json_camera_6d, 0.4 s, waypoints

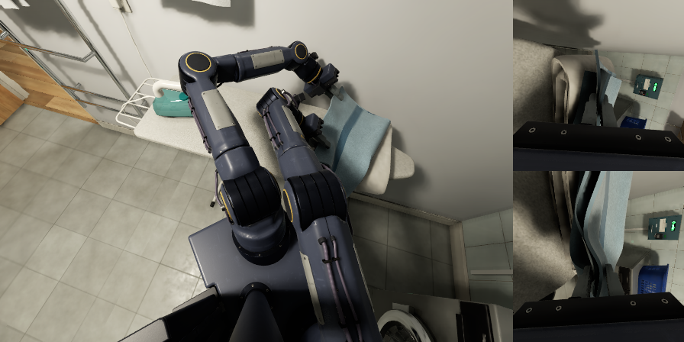R 213 -82 673, 76 44 47, 59 -18 -79, 22. L 294 -263 750, 80 43 42, 54 -20 -81, 6. Camera 1584, 0 -44 -90
{"right": {"position": [0.213, -0.082, 0.673], "rotation": [0.264, -0.879, 0.396, 0.589, -0.178, -0.788], "gripper": 0.022}, "left": {"position": [0.294, -0.263, 0.750], "rotation": [0.264, -0.879, 0.398, 0.545, -0.205, -0.813], "gripper": 0.006}}

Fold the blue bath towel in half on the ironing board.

{"right": {"position": [0.213, -0.082, 0.673], "rotation": [0.263, -0.879, 0.396, 0.589, -0.179, -0.788], "gripper": 0.006}, "left": {"position": [0.295, -0.263, 0.749], "rotation": [0.263, -0.881, 0.394, 0.541, -0.203, -0.816], "gripper": 0.000}}
